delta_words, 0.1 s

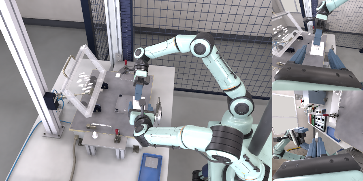R 4 898 794, -10 40 -91, -16 90 41, 7. L 13 876 727, -7 38 92, 98 17 0, 74. Camera 1184, 0 73 69, 100 0 0

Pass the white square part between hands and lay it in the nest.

R right 0 tipaway 0 close 7 L down 6 away 14 ccw 1
